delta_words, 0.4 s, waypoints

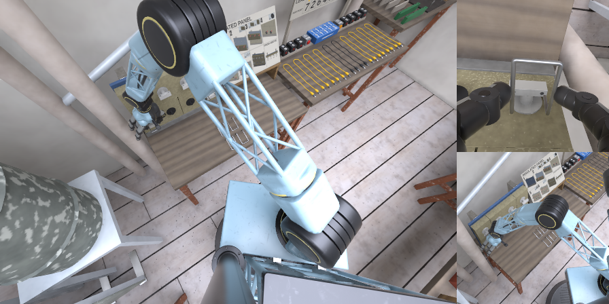R -390 826 538, -19 97 16, -80 -6 -60, 44, tips 0 -35 176, 30 94 176, 0 32 178, -30 94 176. Base. Camera 1015, 0 91 42, 100 0 0

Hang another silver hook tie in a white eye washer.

R left 5 down 5 away 5 tipaway 0 close 15t500508498i500500500m500488497 B500500500
